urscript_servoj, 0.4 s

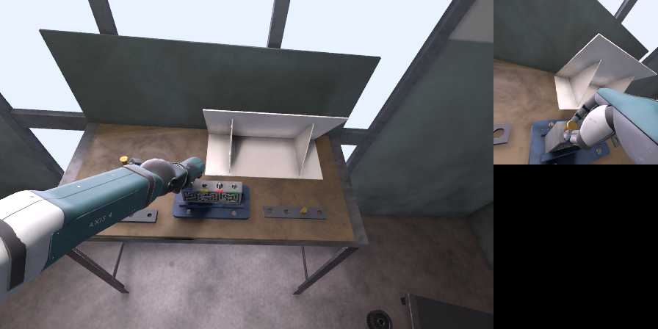R joints 26 31 96 15 17, 640 -258 981, 11 14 -98, 77 -63 0, 6, tips 15 33 124, 15 64 125, 7 44 63. Torso joints 610. Base. Camera 230 -362 1638, 59 -8 -80, -1 -100 9
servoj([0.4567, 0.5406, 1.6696, 0.2697, 0.2895])
rq_move(238)
set_thumb([0.015, 0.033, 0.124])
set_index([0.015, 0.064, 0.125])
set_middle([0.007, 0.044, 0.063])
set_torso([0.610])
set_base([0.000, 0.000, 0.0000])

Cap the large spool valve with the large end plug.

servoj([0.4566, 0.5575, 1.6725, 0.2516, 0.2895])
rq_move(255)
set_thumb([0.017, 0.049, 0.119])
set_index([0.018, 0.046, 0.120])
set_middle([0.006, 0.045, 0.063])
set_base([0.000, 0.000, -0.0001])
